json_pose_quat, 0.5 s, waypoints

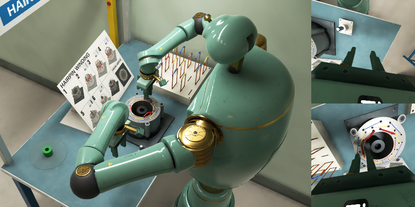R 403 -135 163, 0 -1 -100, 1 100 -1, 18. L 329 207 221, -1 0 -100, 0 100 0, 44. Base. Camera -148 823 1334, 31 -59 -74, -87 -49 2
{"right": {"position": [0.403, -0.135, 0.163], "rotation": [0.002, 0.003, 1.000, -0.004], "gripper": 0.018}, "left": {"position": [0.329, 0.207, 0.221], "rotation": [0.004, 0.000, -1.000, 0.001], "gripper": 0.044}, "base": [0.000, 0.000, 0.000]}

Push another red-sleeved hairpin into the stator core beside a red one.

{"right": {"position": [0.423, -0.237, 0.180], "rotation": [0.001, 0.276, 0.961, -0.001]}}
